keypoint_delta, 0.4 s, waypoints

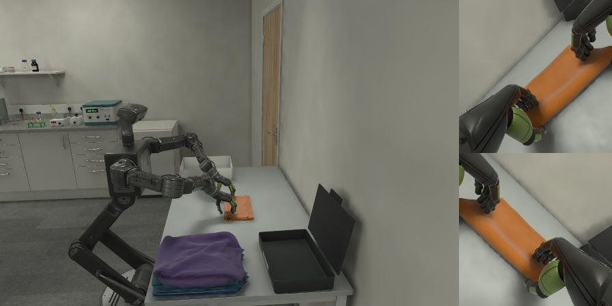R -33 813 1546, 9 100 1, 98 -9 19, 43, tips 15 18 124, 21 76 125, 4 77 125, -12 78 122, -28 80 109. L -37 812 1734, 8 100 -2, -98 8 15, 44, tips 15 -18 124, 21 -76 125, 4 -77 125, -12 -78 122, -27 -80 109. Base. Camera 852, -1 30 95, 100 2 0

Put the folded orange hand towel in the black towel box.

R499512500496501499505500501t500498500i500501500m500499500r500500500l500500500 L500511500494501500503501499t500502500i500500500m500500500r500500500l500500500
